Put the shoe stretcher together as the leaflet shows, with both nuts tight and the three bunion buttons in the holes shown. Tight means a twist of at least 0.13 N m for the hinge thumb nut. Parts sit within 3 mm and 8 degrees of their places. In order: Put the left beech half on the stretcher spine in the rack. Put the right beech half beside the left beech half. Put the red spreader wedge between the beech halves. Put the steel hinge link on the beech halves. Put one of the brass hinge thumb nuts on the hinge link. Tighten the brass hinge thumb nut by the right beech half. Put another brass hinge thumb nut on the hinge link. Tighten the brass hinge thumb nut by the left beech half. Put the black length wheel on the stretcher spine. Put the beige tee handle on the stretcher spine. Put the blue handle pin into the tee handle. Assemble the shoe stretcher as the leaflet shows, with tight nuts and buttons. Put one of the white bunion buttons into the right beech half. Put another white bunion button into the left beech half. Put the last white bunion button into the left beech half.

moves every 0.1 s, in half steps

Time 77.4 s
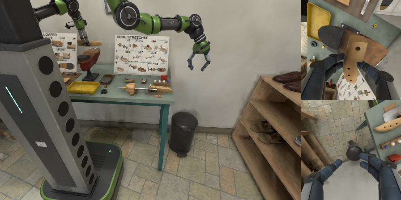C534 R570577447502600499408502540042t500470645i512529646m488529646e473512422 L394557500518598501473504596026t500521644i512479646m488477646e330518421

R454498552501492502500 B499487484
R451500556501492502500 B498487483
R448498559500492500500 B498486482
R447496562500492500500 B498485481
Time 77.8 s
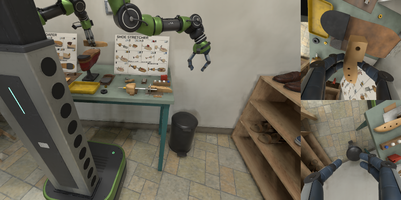C534 R570577447501600499408502540042t500470645i512529646m488529646e475514418 L405557498518598500478504597026t500521644i512479646m488477646e337518422

R444498564500492500500 B498484481
R444498565501490502500 B497484481
R443500566502490499500 B497484480
R439498568502490499500 B498483479
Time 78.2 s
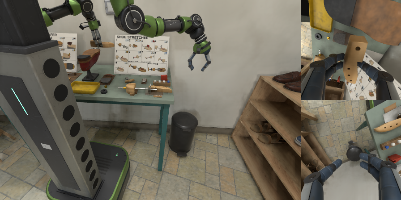C534 R570578446501600499408502540042t500470645i512529646m488529646e478515412 L418557494518598499484504599026t500521644i512479646m488477646e346518423

R438498571500490500500 B498483479
R439498572501490502500 B498483479
R439498572501490502500 B497483479
R438498571501490502500 B497483479
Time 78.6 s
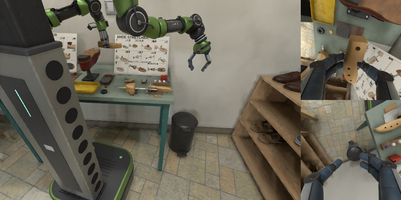C534 R570578446501600499408502540042t500470645i512529646m488529646e481516406 L431557490518598498490504599026t500521644i512479646m488477646e355518423

R438498571500490500500 B497483479
R438498571502490499500 B498483479
R438498571502490499500 Lt500476490 B498483479
R440498570501490502500 B498483480
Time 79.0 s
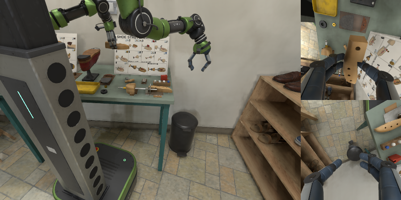C534 R570577446502600499408502540042t500470645i512529646m488529646e486516399 L444557485517598497496504600026t500521644i512479646m488477646e363518423

R442498569501490502500 B497484480
R444498565501492502500 L497498499 B498484481
R444498564500492500500 B498485481
R445498563500492500500 B498485482
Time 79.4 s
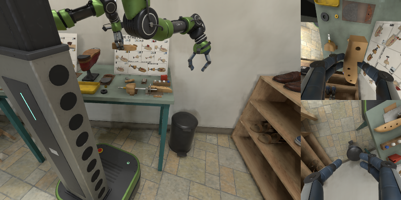C534 R570577446501600499408502540042t500470645i512529646m488529646e491516394 L456557480517598496502504600026t500521644i512479646m488477646e372518423

R447498562500490500500 B498486482
R449498557501492502500 B498486483
R455498554503492501500 B498487484
R457498551502492499500 B498488485
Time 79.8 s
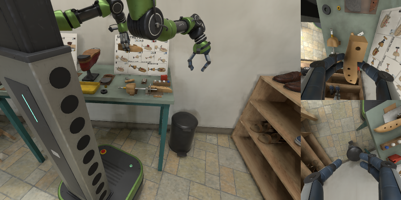C534 R570578446501600499408501540042t500470645i512529646m488529646e495516390 L466557474517598495507504600026t500521644i512479646m488477646e379518422

R458498548500494500500 B498489486
R459498545500494500500 B498489487
R464496541501494502500 B499490488
R469498537501494502500 B499491489
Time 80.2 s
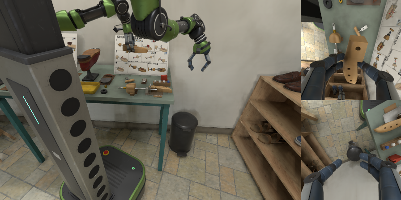C534 R570577446501600499408502540042t500470645i512529646m488529646e498515387 L473557470517598494511504599026t500521644i512479646m488477646e384518420

R471498533500496500500 B499493491
R474498530500496500500 B499494492
R476498524 B499494493
R481498520 B499495494
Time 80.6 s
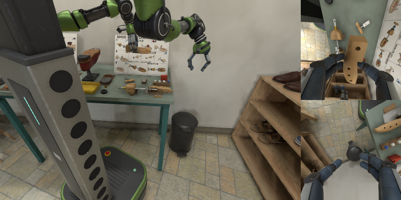C534 R570577447501600499408501540042t500470645i512529646m488529646e501515385 L478557467517598494514504599026t500521644i512479646m488477646e388518420

R484498514500498500500 B500496496
R489498510 B500498497
R493498508500498500500
hold
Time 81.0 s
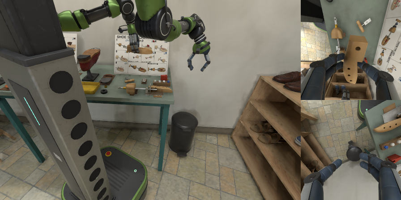C534 R570578447501600499408501540042t500470645i512529646m488529646e502515385 L480557465517598494515504599026t500521644i512479646m488477646e389518419

hold
hold
hold
hold
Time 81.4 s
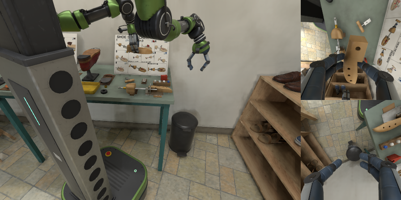C534 R569577447501600499408501540042t500470645i512529646m488529646e502515385 L479557466517598494515504599026t500521644i512479646m488477646e389518419

L503506492
L508514485
L513524476499498498500
L520528471
